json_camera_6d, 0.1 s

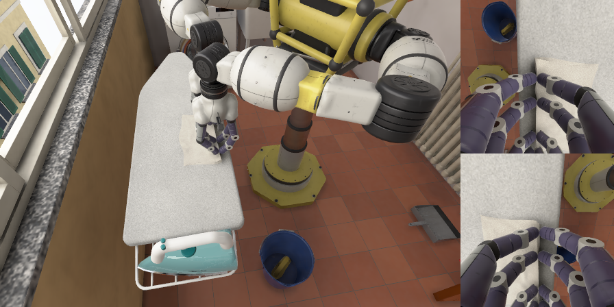R -79 -161 1076, -1 64 77, 98 -13 12, 0, tips 29 -8 233, 29 17 232, -29 13 236, -29 -11 236. L -50 -38 972, 0 65 76, -98 14 -12, 0, tips 29 11 235, 29 -13 236, -29 -13 236, -29 12 236. Camera 1632, 0 -64 -76
{"right": {"position": [-0.079, -0.161, 1.076], "rotation": [-0.180, -0.757, 0.628, 0.984, -0.132, 0.123], "gripper": 0.000, "thumb": [0.029, -0.008, 0.233], "index": [0.029, 0.017, 0.232], "middle": [-0.029, 0.013, 0.236], "ring": [-0.029, -0.011, 0.236]}, "left": {"position": [-0.050, -0.038, 0.972], "rotation": [0.184, 0.749, -0.637, -0.983, 0.140, -0.120], "gripper": 0.000, "thumb": [0.029, 0.011, 0.235], "index": [0.029, -0.013, 0.236], "middle": [-0.029, -0.013, 0.236], "ring": [-0.029, 0.012, 0.236]}}

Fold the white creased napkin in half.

{"right": {"position": [-0.074, -0.159, 1.080], "rotation": [-0.180, -0.757, 0.628, 0.984, -0.138, 0.116], "gripper": 0.000, "thumb": [0.029, -0.006, 0.232], "index": [0.029, 0.015, 0.232], "middle": [-0.029, 0.001, 0.231], "ring": [-0.029, 0.000, 0.231]}, "left": {"position": [-0.045, -0.036, 0.976], "rotation": [0.184, 0.752, -0.634, -0.983, 0.146, -0.111], "gripper": 0.000, "thumb": [0.029, 0.002, 0.232], "index": [0.029, -0.002, 0.231], "middle": [-0.029, -0.002, 0.231], "ring": [-0.029, 0.001, 0.231]}}
